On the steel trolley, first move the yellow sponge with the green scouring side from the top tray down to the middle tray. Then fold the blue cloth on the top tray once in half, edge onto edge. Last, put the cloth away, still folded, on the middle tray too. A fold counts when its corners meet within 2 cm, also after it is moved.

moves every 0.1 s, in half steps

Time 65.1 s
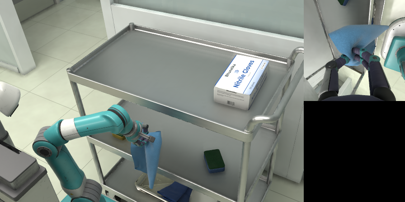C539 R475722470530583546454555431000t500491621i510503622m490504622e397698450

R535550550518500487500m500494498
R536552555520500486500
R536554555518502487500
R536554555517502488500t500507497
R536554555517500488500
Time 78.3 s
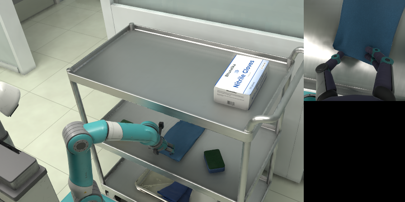C539 R488772500521588542595491471047t500468622i510530623m490530623e421697451

R500504500
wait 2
R503504497500502500500t500498500i500502500m500502500
R506504497500506500500t500495500i500504500m500505500
R506504497500506500500t500495500i500504500m500506500
R506504497500506500500t500494500i500504500m500506500
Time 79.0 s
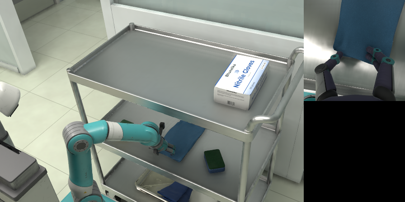C539 R489772500521588542595492468052t500466622i510533623m490533623e421697451

R506504497500506500500t500493501i500504500m500507500
R504504496500506500500t500493501i500504500m500506500
R503504497t500492501i500504500m500507500
R503504497499504501500t500492500m500502500
Rm500499500
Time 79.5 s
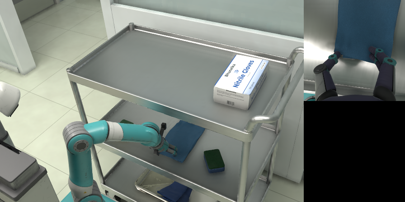C539 R490772499522588541593494464065t500460623i510538623m490541623e421697451

hold
hold
Rt500498500
Rt500499500
R501504499500500500500t500501500
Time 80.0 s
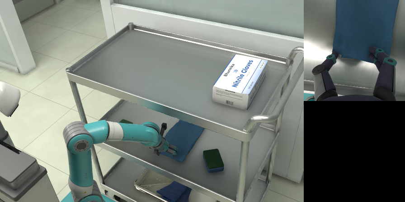C539 R490772499522588541593494463068t500456622i510539623m490539623e421697452

R501500499504500504500m500499500
R503498497507500507500t500504500i500499500m500498500
R503498497507496504500t500505500i500497500m500497500
R504500496506494500500t500509500i500494500m500494500
R504500496506494497500t500511500i500492500m500492500
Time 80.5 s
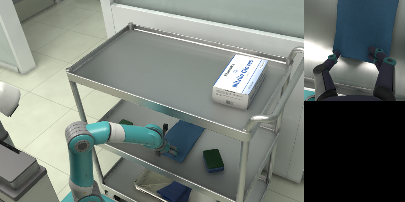C539 R491772498519587546594498465061t500461622i510536623m490537623e423697451

R503500494507494496500i500492500m500492500
R504500493507492496500t500509499i500491499m500491499
R504500493507492496500t500509499i500491499m500491499
R503502494508492497500t500498500i500502500m500501500
R501502496508492497500
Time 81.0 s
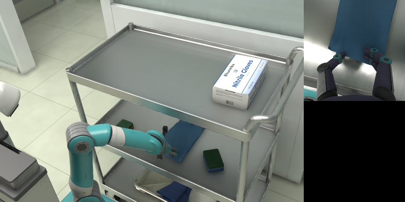C539 R491772497519583553596497472038t500473622i510526622m490526622e423697451

hold
R500500500500498500500
Rt500499500m500503501
hold
hold
R500500500500498500500
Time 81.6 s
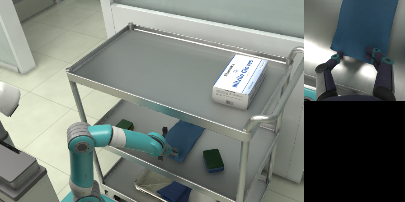C539 R491772496518582555597496474049t500468622i510531623m490532623e424697451

R499502499500496497500
R499504499497496494500
R500504500497498494500
Rm500499500
hold
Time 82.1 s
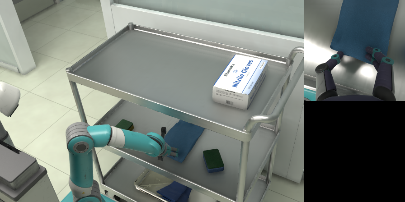C539 R491772496520582554597493476049t500468622i510531623m490532623e423697450

hold
R499504501499502499500
R499504501497502497500
R499504501
R500504500499500499500t500498500i500502500m500501500
R503504500499502499500t500497500m500502500
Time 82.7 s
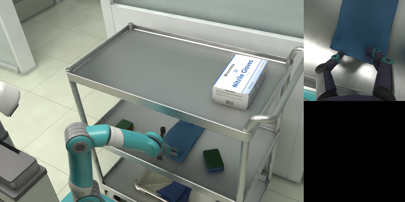C539 R491772496521582553597491476049t500468622i510531623m490532623e422697450

R503504500499504501500t500495500i500504500m500504500
R504504499500506503500t500495501
R504504499t500493501i500504500m500504500
R504504499500504500500t500493501m500505500
R504504499499506501500t500492500i500503500m500506500
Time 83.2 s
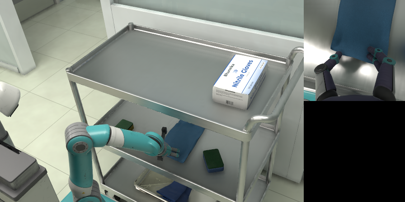C539 R492772496522582553596492472057t500464622i510536623m490536623e422697450

R504504499499506501500t500492500i500503500m500505500
R504504499500504500500t500491500i500504500m500504500
R503504497500504500500t500491500m500504500
R503504497
hold
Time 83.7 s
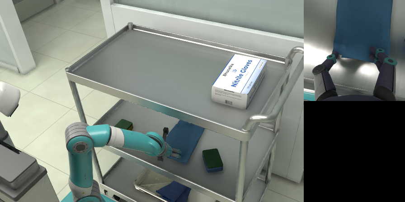C539 R493772495524582552594493468071t500455622i510540623m490541623e422697450

Ri500501500
Rt500499499
hold
R499502501t500501500m500500499
R499490501496500501500t500505500i500497500m500498500
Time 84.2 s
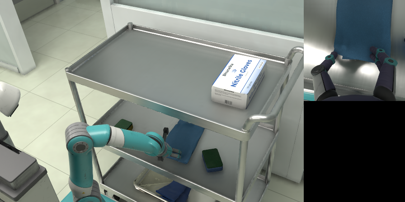C539 R493772495523583551594493468072t500454622i510540623m490542623e422697450

R497478503492502503500t500509501i500494500m500495500
R493480507483502506500t500513500i500491500m500492500
R490490510475500512500m500492500
R490496510470500513500t500503500i500494500
R490500510470502513500t500505500i500489500m500488500
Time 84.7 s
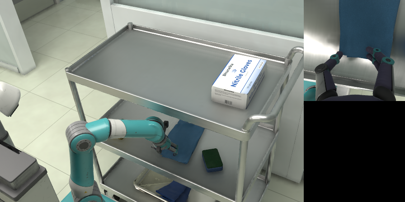C539 R491769497516593533595495468052t500466622i510531623m490534623e423697452

R490502510472502512500t500511500i500490500m500488500
R490504507472502512500i500495500
R490504507475502512500t500505500i500496500m500495500
R492502509476502510500i500499500m500499500
Rt500504499i500495499m500497499
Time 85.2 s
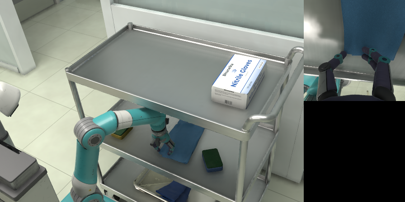C539 R488770498507599509594496467033t500475622i510523623m490523623e429699458

R499502501496500501500t500501500i500500501m500500501
Rt500504500i500498500m500497500
Rt500499500i500501500m500501500
R500500500499500501500t500497500i500503500m500503500
R503508500492496506500t500496500
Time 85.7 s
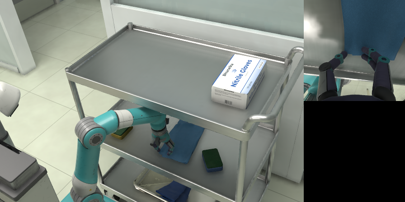C539 R488770498506600508595497468033t500476622i510523623m490523623e430700459

R506516500485492507500
R504518499489494506500
R501512499
R500506500
Ri500499500
R497506500500500500500t500504499i500497499m500497500
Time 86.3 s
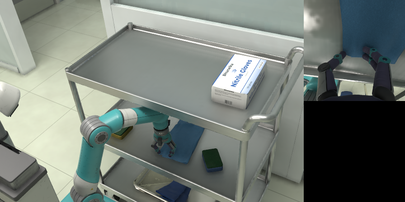C539 R489773498503600501596498471036t500474622i510525623m490525623e434701462

R496504501t500507499i500494499m500495500
R494504503t500509498i500493498m500493499
R493504502500500500500t500508498i500493499m500493499
R493504502t500507498i500494499m500493499
Rt500505499i500495499
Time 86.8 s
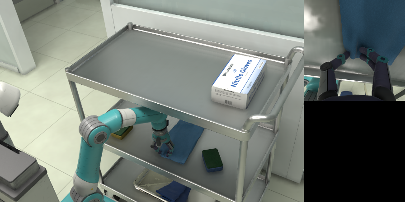C539 R487773498503600501596497471019t500484620i510517622m490517621e433701462

R494502503500500500500t500504500i500496500m500496500
R493502502t500503500i500496500m500496500
R493502502t500503500
R494502503501500499500t500503499i500496499m500497500
R494502503500500497500t500503499m500497500
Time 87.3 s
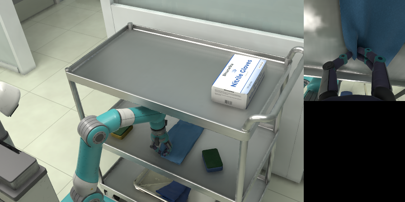C539 R486773499504600501596496472009t500489619i510512621m490512621e432700461

R496502501t500503500i500497500
R497500500m500498500
Rt500502500i500498500m500498500
Rt500502500i500497500m500497501
Rt500502499m500497500
Rt500503500i500497500
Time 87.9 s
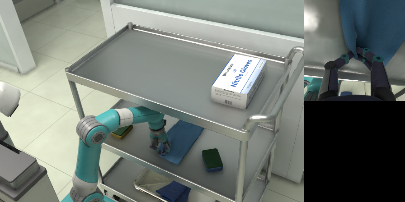C539 R485773499505600500596495472001t500492619i510508621m490508621e431700461

Ri500497500m500497500
Ri500497499
hold
Rt500501500i500499500m500499500
Rt500500501m500500501
Rt500499501i500501501m500501501
Rt500498501
Rm500502501
R500500500t500495501i500504501m500505501
R500498500t500491501i500509501m500509501
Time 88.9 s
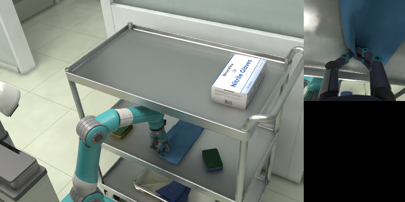C539 R485773499505600500596495472002t500491621i510508622m490508622e431700461

Rt500490501i500511501m500511501
R500494500501500499500m500510501
R501484501504500499500m500508501
R503480500510500498500t500494500i500506500m500507500
R504484499520500497500t500487500i500513500m500512500
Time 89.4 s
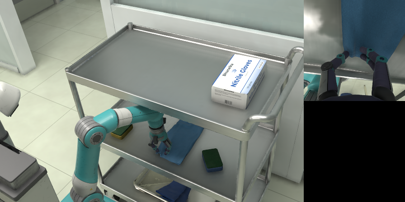C539 R486770499506600504596496471025t500480622i510519623m490521623e430699460

R504490499524500495500t500485500i500515500m500513500
R504496501525500497500
R504498501520500497500
R503500500511500497500
R501500499
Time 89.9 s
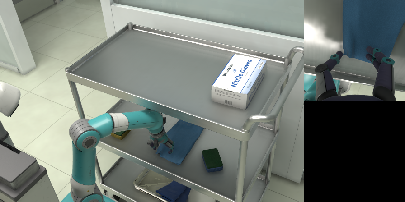C539 R487769499509597523596498471052t500466622i510533623m490533623e426698455

hold
hold
R490488485508504491500
R480474469521510481500
R473470456527512478500
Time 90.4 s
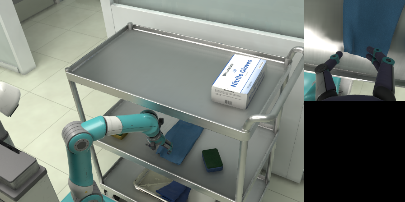C539 R485766496517594530594493467053t500466622i510533623m490533623e418697451

R470476451528510483500
R467482448530510484500
R467488448528510488500
R470492451525510491500
R475492459521508493500
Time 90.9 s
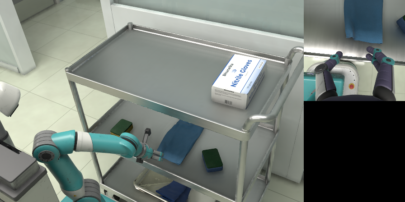C539 R476761483533579551589491456053t500466622i510533623m490533623e394699445

R486494478511504494500
hold
hold
hold
R519506512490498507500t500509500i500492500m500492500
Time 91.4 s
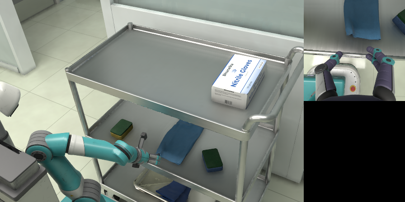C539 R475760480536576554588491454053t500466622i510533623m490533623e390700447

R538514524480498514500t500502500i500499500m500499500
R548518531478498517500t500506500i500496500m500496500
R551516533475498517500t500505500i500495500m500495500
R554516533473498519500t500505500m500495500
R550518532475498517500t500505500i500495500m500495500
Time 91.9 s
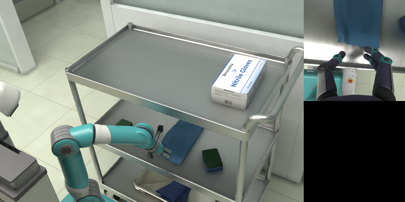C539 R487765488522591536590496457039t500473622i510527623m490527623e414697448

R540520528475498517500t500501500i500499500m500499500
R527522524476498516500t500505499i500496499m500497499
R514524517479500516500t500502500i500497500m500497500
R506524511480500514500t500503499i500497499
R502520507486498509500t500500501i500499500
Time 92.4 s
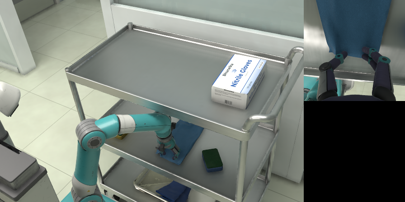C539 R493771493506599516591501459031t500477622i510523623m490523623e432700457

R500516503t500501500
R499508501500500500500t500499500m500501500
R494504503t500497500i500503500m500503500
R493504504501502501500t500494500i500504500m500505500
R494504503i500504500
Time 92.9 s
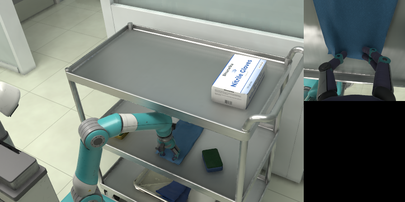C539 R493772493505599513591501459034t500476622i510524623m490524622e433700458

R493504502t500494500i500506500m500507501
R493504502i500504500m500507501
R494504503500502500500t500493500i500506500m500509501
R494504503m500509501
R494504503t500494500i500506500m500512501
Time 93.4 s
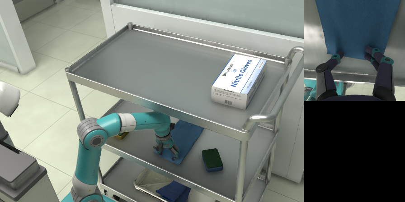C539 R491773494506599512591500458047t500469622i510531623m490530622e432700458

R494504503i500504500
R494504503t500490500i500505500m500514501
R494504503500500500500t500490500i500502500
R493504502t500485500i500505500m500517500
R493502502503500500500t500495500m500513500
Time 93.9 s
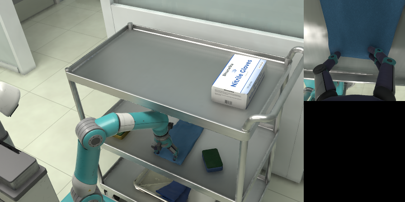C539 R490773495506599512591499458065t500460622i510536623m490542623e431699458

R496490499511500494500t500499500m500509500
R501476496518502490500t500507500i500495500m500499500
R515476487517504491500t500514500i500488500m500489500
R531486480511508494500i500488500m500488500
R542494477504510496500t500507500i500495500m500487500
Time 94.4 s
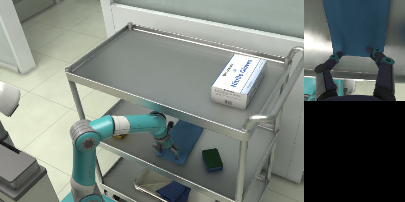C539 R493768493513596523589498454054t500468622i510530623m490542623e427698454

R545496477503510497500t500503500i500496500m500487500
R544498478503508497500t500503500m500488500
R537498480503508497500i500497500m500499500
R522500488t500507499i500494499m500499500
R507500496t500501500i500499500m500499500
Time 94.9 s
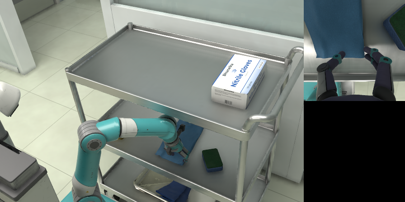C539 R503768487517596524585498448041t500473622i510526623m490531623e432699454

R501500499499500499500t500503500i500497500m500495500
Rt500498500i500502500
R500502500499500501500t500497500i500503500m500498500
R506508497489500509500
R511516494479500513500
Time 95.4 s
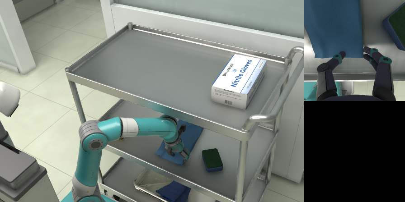C539 R504768487515597520585498448040t500472622i510527623m490527623e434700455

R511518497479500513500
R506514500486500511500
R501512501490500507500
R499510501493500504500t500502500i500498500m500498500
R500508500t500503500
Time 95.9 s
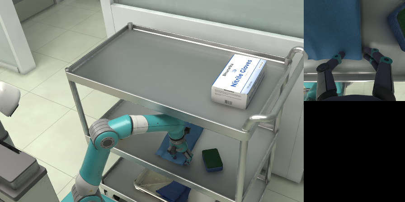C539 R505772486506600507586499448041t500472622i510527623m490527623e441703459

R504502499i500497500m500497500
R506500497i500498500m500498500
R506502497t500505499i500496499m500496499
R504500499t500509499i500493499m500493499
R504500499t500509498i500493499m500493499
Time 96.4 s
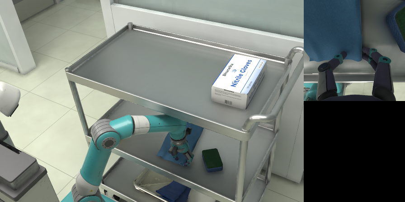C539 R506773486505600507586499448031t500477621i510523622m490523622e442704459

R504500496t500507498i500494499m500494499
R504500496t500506499i500494499m500494499
R506500497499498499500t500505499i500495499m500495499
Rt500501501i500498500m500498500
R504500499t500497503i500501502m500501502
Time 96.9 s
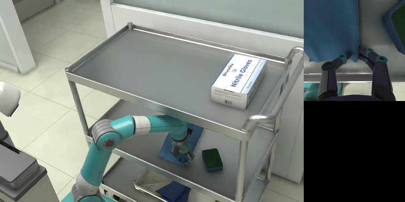C539 R507773485506600506586498449014t500486619i510515621m490515621e443704459

R506500497t500499503i500499502m500499502
Rt500501502
Rt500501500i500499500m500499500
Rt500505499i500496499m500496499
Rt500508497i500493498m500493498
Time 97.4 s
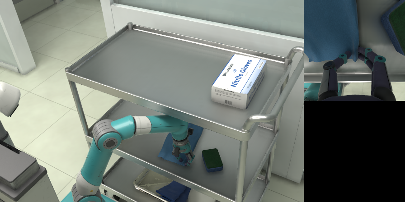C539 R508773484506600506586498449012t500487622i510513623m490514623e443704459

Rt500509497m500493498
Rt500506498
Rt500502500i500498500m500498500
Rt500499501i500500501
Rt500498502i500501501m500501501
hold
Rt500498501
hold
R500498500i500501500m500501500
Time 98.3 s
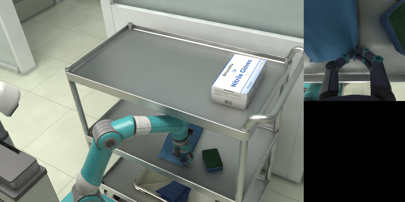C539 R508773484506600506586498449003t500491621i510509622m490509622e443704459

R500496500t500494501i500505501m500505501
R500496500t500490501i500509501m500509501
Rt500489501i500509501m500510501
R499492499507500496500i500507500m500507500
R497478497517502488500t500488500i500512500m500512500
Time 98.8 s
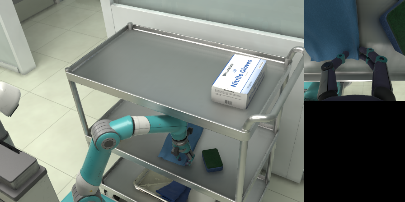C539 R508771484509599510586498449024t500480622i510518623m490519623e442703458

R490470493525500483500t500486500i500514500m500514500
R477470492527498481500
R463472489527498484500m500507500
R450476488524498487500
R445482485522498486500t500499500
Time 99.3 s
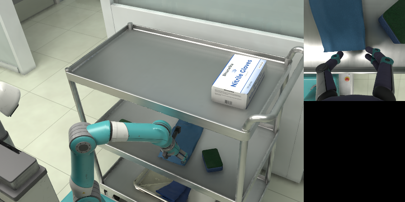C539 R499763482523591533586496449049t500467622i510531623m490531623e425698451

R442488482522498486500
R442490480522498486500
R443492478522498486500
R447494479520498486500
R455496484517498488500
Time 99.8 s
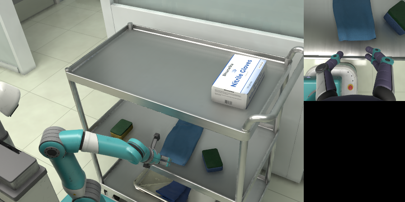C539 R484761477536578551586494449049t500467622i510531623m490531623e402697448

R467498488511498494500
hold
R499500499500500500500
hold
hold
R498506482503500500500
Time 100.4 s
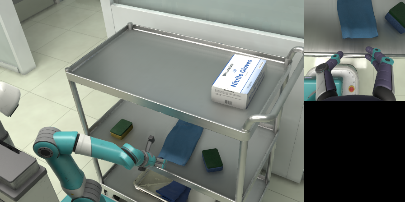C539 R481760476537576554586494450049t500467622i510531623m490531623e397698449

R494512463504500499500
R494518455504500499500
R495526456506500497500
R497534460506500497500
R500538466504500499500
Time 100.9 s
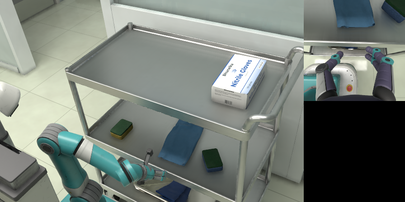C539 R479766465539572558586495449049t500467622i510531623m490531623e401698452

R500538472504500499500
R500534477503500497500
R500520486
hold
R500502500500500500500
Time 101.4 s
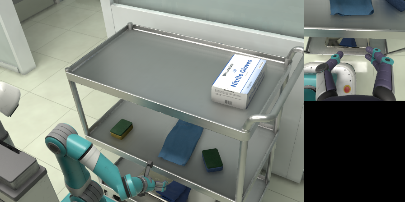C539 R479773460540570560586495449049t500467622i510531623m490531623e408697450

hold
hold
hold
hold
hold
